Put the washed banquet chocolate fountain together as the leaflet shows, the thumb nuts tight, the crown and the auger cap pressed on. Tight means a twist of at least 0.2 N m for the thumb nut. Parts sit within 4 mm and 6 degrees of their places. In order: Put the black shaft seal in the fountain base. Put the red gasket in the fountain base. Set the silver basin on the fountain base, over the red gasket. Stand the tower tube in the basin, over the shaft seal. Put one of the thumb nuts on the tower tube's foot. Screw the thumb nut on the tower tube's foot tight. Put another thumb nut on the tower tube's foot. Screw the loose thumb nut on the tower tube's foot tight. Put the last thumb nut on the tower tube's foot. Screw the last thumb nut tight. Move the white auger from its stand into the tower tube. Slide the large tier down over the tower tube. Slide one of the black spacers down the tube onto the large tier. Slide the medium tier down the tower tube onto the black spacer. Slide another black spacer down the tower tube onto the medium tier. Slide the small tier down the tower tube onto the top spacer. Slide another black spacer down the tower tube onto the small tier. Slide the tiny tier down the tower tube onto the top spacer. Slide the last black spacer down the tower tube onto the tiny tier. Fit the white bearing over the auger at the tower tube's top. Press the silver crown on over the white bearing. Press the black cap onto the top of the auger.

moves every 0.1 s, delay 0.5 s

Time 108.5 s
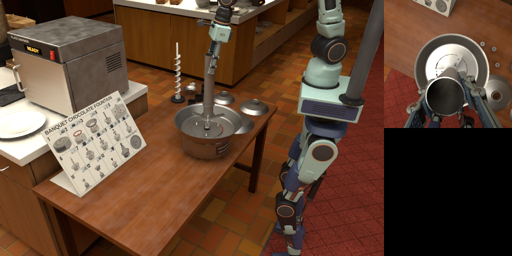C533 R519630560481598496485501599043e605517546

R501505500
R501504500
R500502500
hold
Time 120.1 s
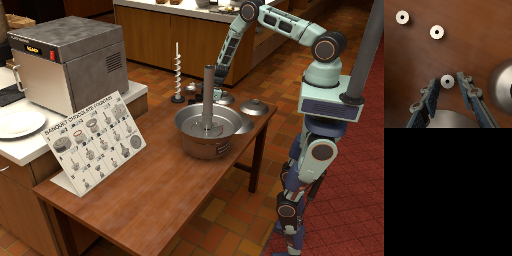C533 R521728624478597496485500599036e565581604

hold
hold
hold
hold
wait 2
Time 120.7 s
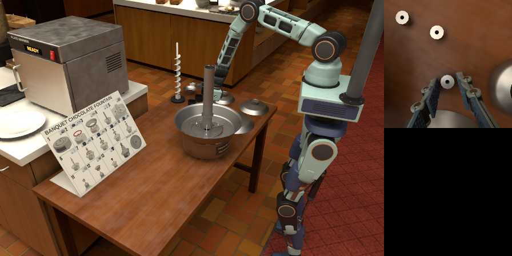C533 R521728624478597496486500599024e565581604

hold
R500496500
R501491500
R501486501
R501482502
R501477500e500480489
R502472498500498499500
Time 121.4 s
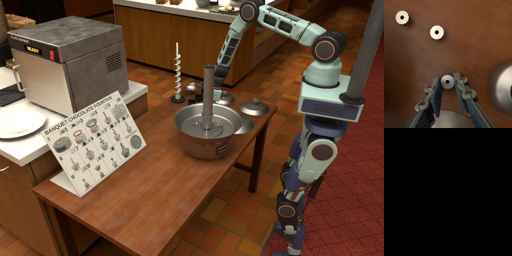C533 R521728624478597496486500599023e565580604

R502469494500495499500
R503467491500493500500
R504465489500492500500
R505463485500490499500
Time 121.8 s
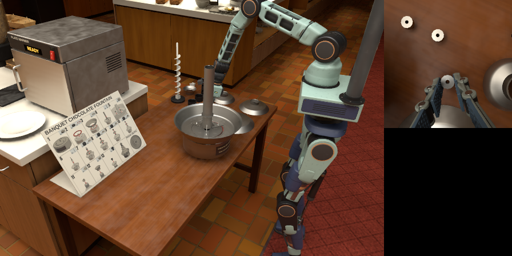C533 R521720625478597496486500599023e566573601

R505462482499488499500
R506462480499487499500
R507465479500486499500
R507470476500486499500
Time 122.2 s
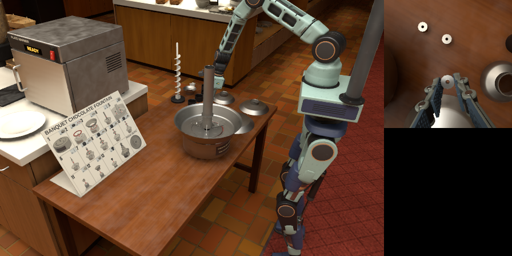C533 R523705621478597495476499597023e569561596

R508477474499485499500
R509482473499485500500
R510490471500485500500e507487488
R510496469500484500500
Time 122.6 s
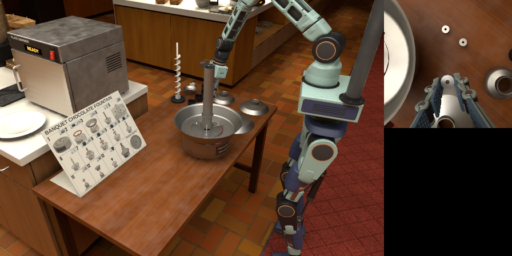C533 R525689613480598491458500591023e574547589

R510500467499483500500
R511501469499484500500
R512502469500484499500
R511502468500484499500
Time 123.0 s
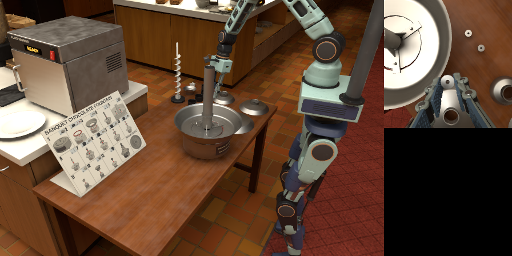C533 R529681601483598487439500579023e579539583

R510502469500484500500
R509503472499486500500
R507505476499488500500
R503507480500490500500
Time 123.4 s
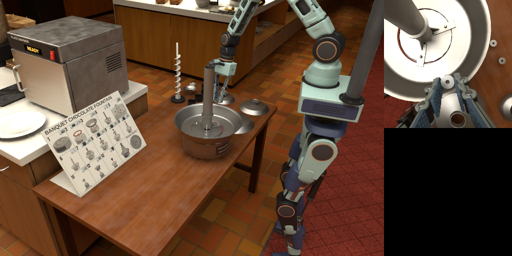C533 R534681588487598483421500562023e580536580

R500510485500493500500
R498511489500496500500
R495513494
R494514496
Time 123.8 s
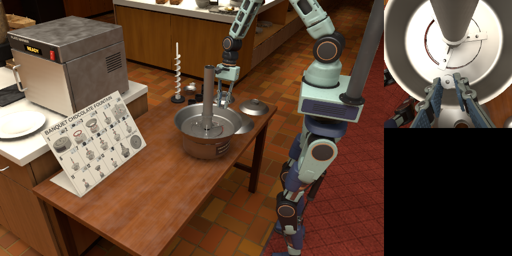C533 R538683575491598481410500543023e580536578

R493514497
R494513497
R495512498
R496511498
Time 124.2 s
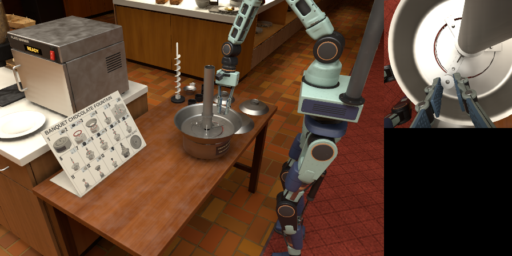C533 R537688570492598480407500537023e576539578

R497509498
R497507499
R498505499
R499503499
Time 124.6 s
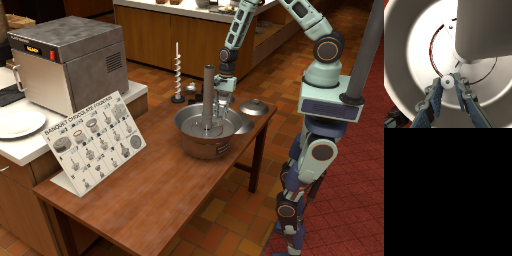C533 R535693569492598480407500537023e572544579

hold
R500500500
hold
hold
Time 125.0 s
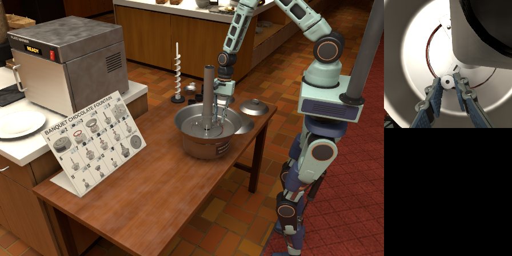C533 R533697569492598480407500537023e569547580

hold
R500501500
R500502501
hold
R500501500
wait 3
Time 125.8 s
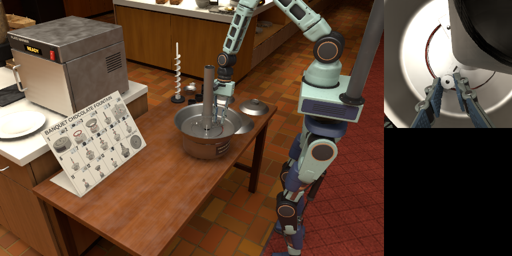C533 R533697568492598480407500537023e569547580

hold
R500501500
Re498501497
R500502500
R500502500
R500502500
R500502500
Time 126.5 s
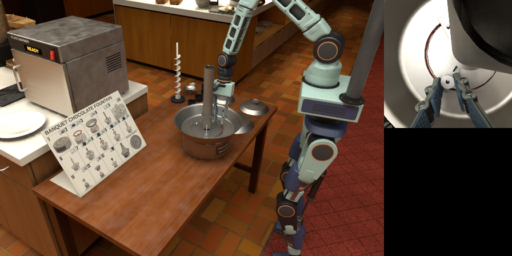C533 R533698569492598480407500537023e569548580

R500500500
hold
hold
hold
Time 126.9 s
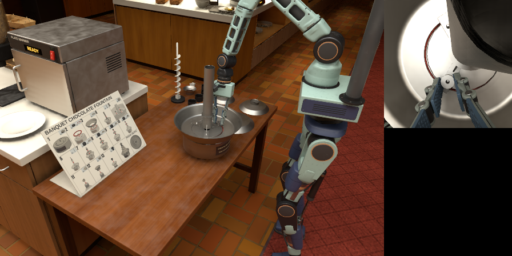C533 R533699569492598480407500537023e568548580

hold
hold
R500501500
hold
hold
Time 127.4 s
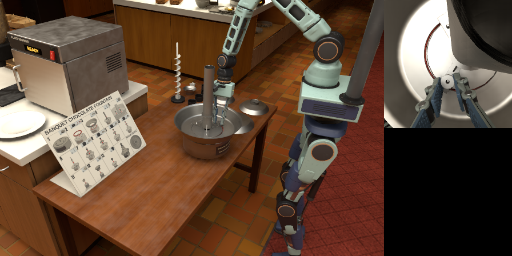C533 R533699569492598480407500537022e568548580

R500501500500504500500
R500501500500509500500
R500501499500513500500
R500501499500517500500
R500501499500519500500
R500501499500519500500
R500501499500519500500
R500501499500519500500
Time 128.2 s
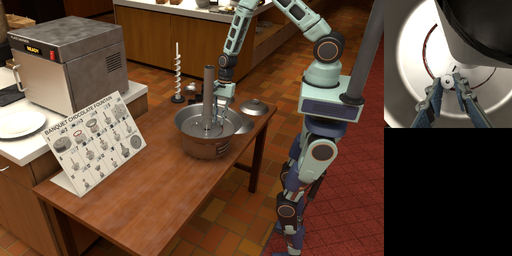C533 R533699568490598481412500547022e569548580

R500501499499519500500
R500501499499519500500
R500501499500519500500
R500501499500519499500
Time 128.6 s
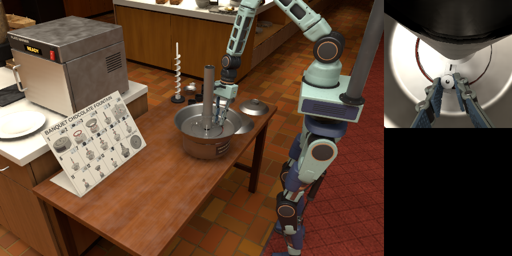C533 R534699568485598485429500570022e570547581

R500501499499519500500
R500501499499519500500
R500501499499519500500e501503507
R500501499500519500500e501504507
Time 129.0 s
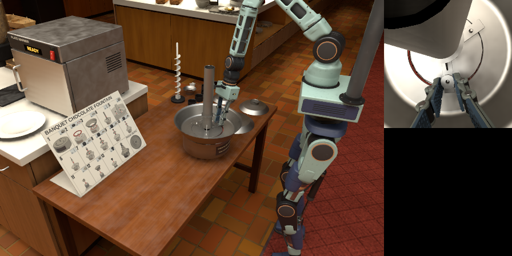C533 R534699567481598490451500587022e571547583

R499501499500518500500
R499501499500518500500e500504506
R499501499499519500500
R499501499499519500500
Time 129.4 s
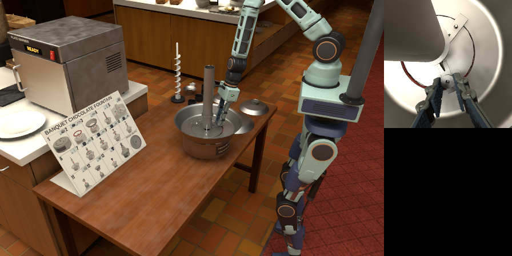C533 R533699567479598495478500598022e572547585

R499501499500519500500
R499501499499518500500
R499501499499515500500e499504504
R499501500500511500500
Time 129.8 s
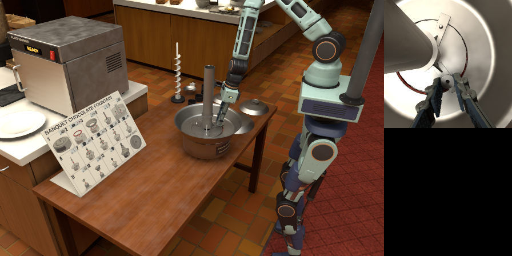C533 R533699566479598501506500600022e572549587

R499500500500506500500
hold
hold
hold
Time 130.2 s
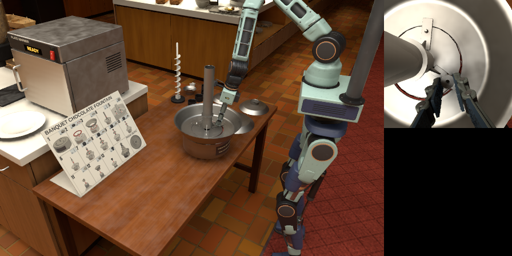C533 R533699566480598507531500595022e571550587

hold
hold
R500499500
hold
hold
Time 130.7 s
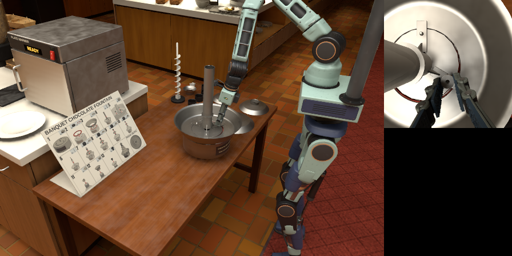C533 R533699566480598508536500593022e571550587

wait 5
R500500500
hold
R500501500
hold
hold
R500501500499501500514
R500501500499501500509
R500501500500500500500
hold
R500500500500497500500
R500500500500494500500
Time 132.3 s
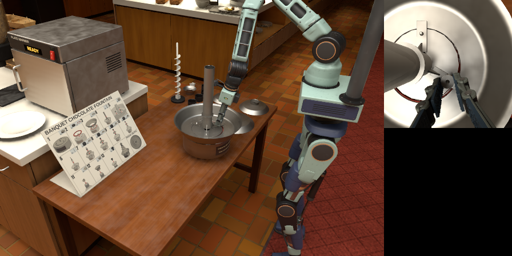C533 R533699566480598508537500593024e571550587

R500500500500489500500
R500500500500484500500
R501500501500482500500
R501500501500482500500
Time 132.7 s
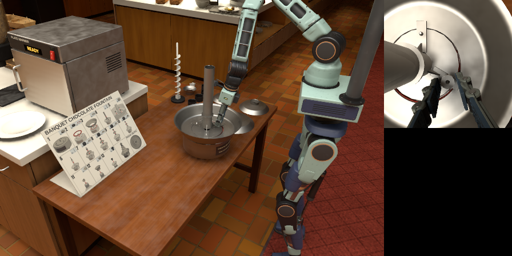C533 R533699566480598507535500594032e571550587

R500499501500481500500
R499499501500481500500
R499500501500482500500
R500500501500482500500
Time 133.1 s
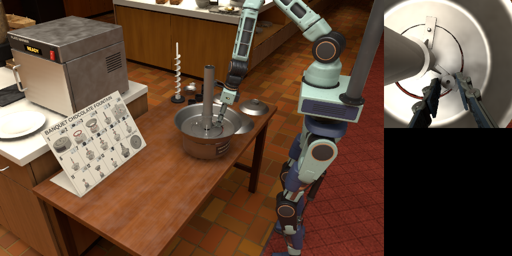C533 R533699566479598503515500599032e571549587

R500500501500482500500
R500500501500482500500
R500500501500481500500
R500500501500481500500
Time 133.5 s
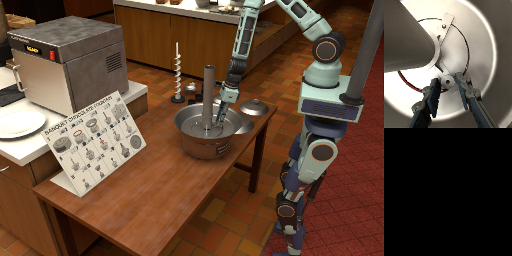C533 R533699567479598497486500599032e572548585

R499500501500482500500
R499500500500482500500
R499500500500482500500
R499501501500482500500
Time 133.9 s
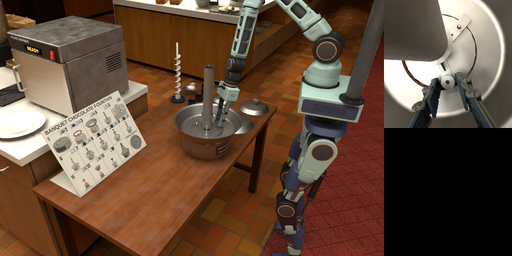C533 R534699567481598491459500591032e571547583

R500501501500481500500
R499500501500482500500
R500500500500482500500e496501494
R499500500500482500500
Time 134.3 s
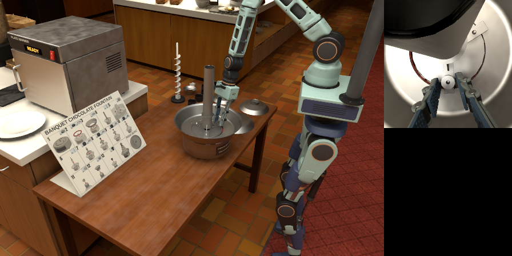C533 R533699567484598486435500576032e570547582

R499500500500483500500
R500500501500487500500
R500500501500492500500
R500500500
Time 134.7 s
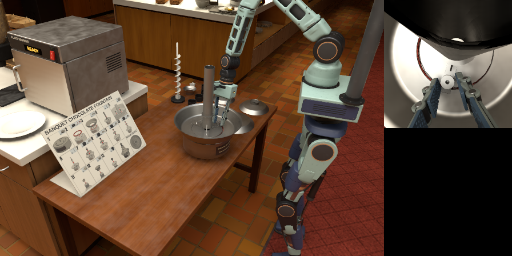C533 R533699568488598482417500555032e569548581

R500500500500499500500
hold
R500500500
hold
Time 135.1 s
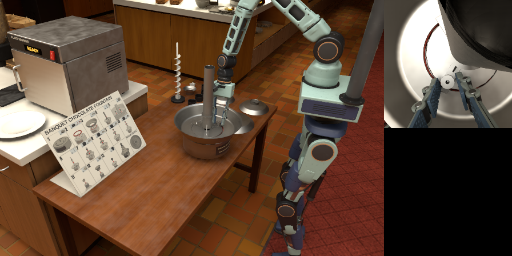C533 R533699569492598480407500537032e568549580

hold
R500500500500500500482
hold
hold
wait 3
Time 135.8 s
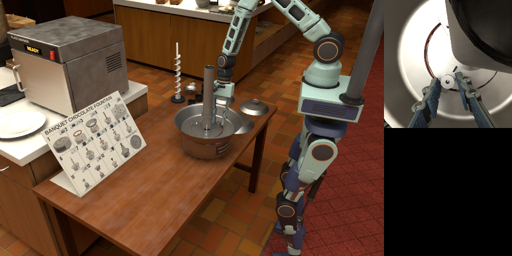C533 R533699569492598480407500537031e568549580

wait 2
R500500500500504500500
R500500499500509500500
R500500499500514500500
R500500499500517500500
R500500499500519500500
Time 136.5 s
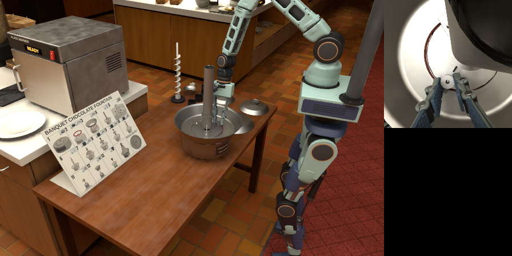C533 R533699569493598480407500537022e568549580

R500500499500518500500
R500499499500518500500
R500499499500518500500
R500500499500519500500
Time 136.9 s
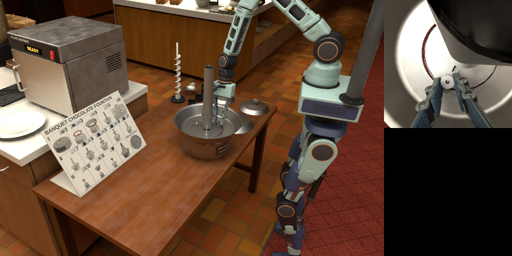C533 R533699568489598481414500551022e569548580

R500500499500519500500
R500500499500518500500
R500500499500518500500
R500500499500518500500
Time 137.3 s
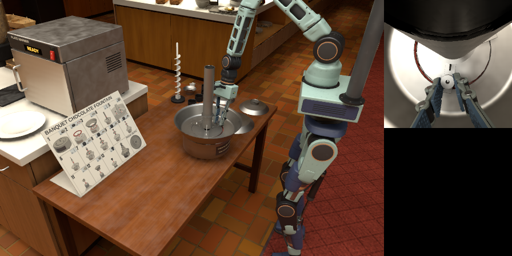C533 R534699568485598485432500573022e570547582

R500500499500518500500
R500500499500518500500e503503510
R500500499500519500500
R500500499499518500500
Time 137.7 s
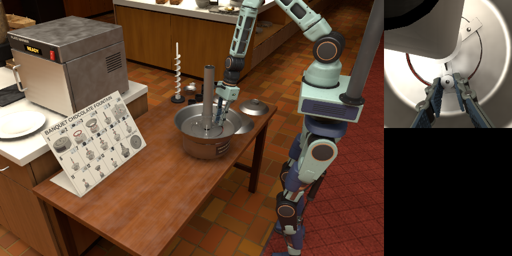C533 R534699567481598490455500589022e571547583

R500500499499518500500
R500500499500518500500
R500500499500518500500
R500499499499519501500
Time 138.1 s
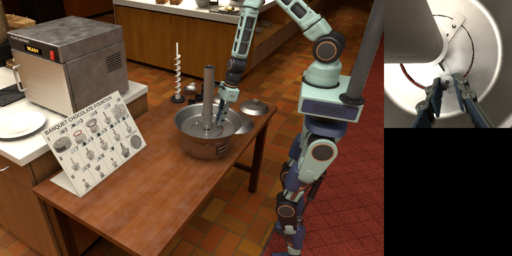C533 R533699567479598496482500598022e572548586

R500499499499518501500
R499499499500514500500
R499499499500511500500
hold
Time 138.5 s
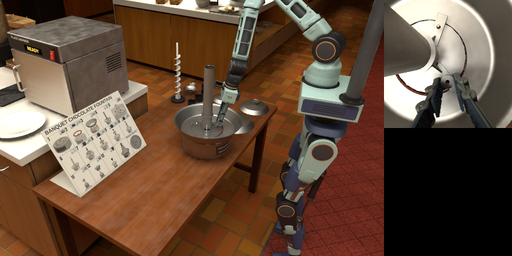C533 R533699566479598502510500600022e571549587

hold
hold
R500499500500500500515
R500499500500500500509
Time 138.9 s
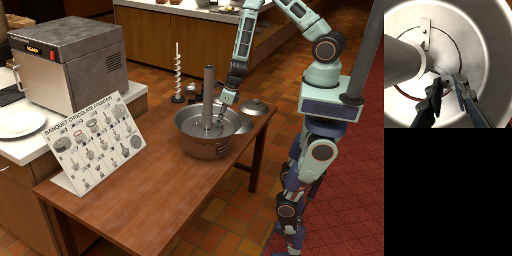C533 R533699566480598507534500594022e570550587

R500500500
hold
R500501500500498500500
R500500500500494500500
